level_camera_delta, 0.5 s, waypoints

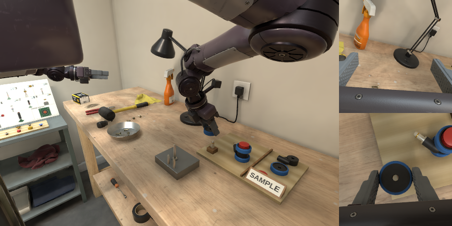R 143 313 585, 43 87 24, 47 0 -88, 49. L -317 171 891, 93 16 32, 36 -32 -88, 110. Base. Camera 415, -1 39 92, 100 2 0

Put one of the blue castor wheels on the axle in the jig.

R368487423500449500490 L500500500500500500500 B500500500
